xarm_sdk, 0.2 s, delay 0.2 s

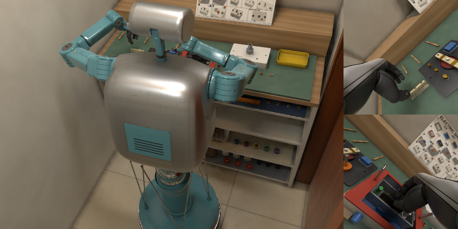R 532 11 874, 9 0 -100, 100 -4 9, 8, tips 15 36 124, 21 59 125, 4 58 125. L 572 386 917, 0 0 -100, -100 4 0, 30, tips 15 -24 124, 21 -69 125, 4 -69 125. Base. Camera -765 -413 1984, 60 29 -74, 32 -94 -10
right.set_servo_cartesian([531.9, 10.9, 874.2, 175.1, -0.3, 87.5])
right.set_gripper_position(70)
right.move_thumb(15.4, 35.7, 123.8)
right.move_index(21.0, 58.7, 124.8)
right.move_middle(4.1, 58.5, 125.2)
left.set_servo_cartesian([572.2, 385.7, 917.3, -179.8, -0.2, -92.5])
left.set_gripper_position(268)
left.move_thumb(14.8, -23.8, 123.9)
left.move_index(21.3, -68.9, 125.2)
left.move_middle(3.9, -69.2, 125.1)
base.move(0.0, 0.0, 0.0)

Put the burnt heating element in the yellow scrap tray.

right.set_servo_cartesian([531.0, 10.6, 867.6, 175.1, -0.3, 87.5])
right.set_gripper_position(91)
right.move_thumb(15.2, 33.8, 124.3)
right.move_index(21.1, 59.3, 124.9)
right.move_middle(4.1, 59.5, 125.2)
left.set_servo_cartesian([572.3, 385.5, 917.4, -179.8, -0.2, -92.5])
left.move_thumb(15.0, -24.6, 124.0)
left.move_index(21.3, -69.6, 124.8)
left.move_middle(3.9, -69.1, 125.1)
